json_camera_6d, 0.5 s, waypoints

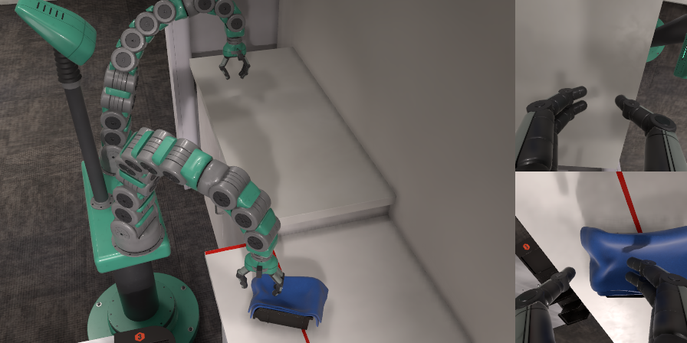R 8 333 1439, -2 75 66, 99 11 -10, 73, tips 0 -46 145, 12 44 146, -12 43 147. L -93 -393 2018, -2 75 66, -95 20 -25, 40, tips 0 29 146, 12 -28 146, -12 -28 147. Camera 1298, 2 -75 -66
{"right": {"position": [0.008, 0.333, 1.439], "rotation": [0.152, -0.654, 0.741, 0.988, 0.114, -0.102], "gripper": 0.073, "thumb": [0.000, -0.046, 0.145], "index": [0.012, 0.044, 0.146], "middle": [-0.012, 0.043, 0.147]}, "left": {"position": [-0.093, -0.393, 2.018], "rotation": [0.319, 0.634, -0.705, -0.948, 0.196, -0.253], "gripper": 0.040, "thumb": [0.000, 0.029, 0.146], "index": [0.012, -0.028, 0.146], "middle": [-0.012, -0.028, 0.147]}}

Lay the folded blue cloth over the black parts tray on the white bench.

{"right": {"position": [0.009, 0.298, 1.411], "rotation": [0.153, -0.655, 0.740, 0.988, 0.116, -0.101], "gripper": 0.073, "thumb": [0.000, -0.046, 0.146], "index": [0.012, 0.045, 0.147], "middle": [-0.012, 0.045, 0.146]}, "left": {"position": [-0.093, -0.393, 2.017], "rotation": [0.319, 0.633, -0.705, -0.948, 0.196, -0.252], "gripper": 0.040, "thumb": [0.000, 0.029, 0.146], "index": [0.012, -0.028, 0.146], "middle": [-0.012, -0.028, 0.147]}}
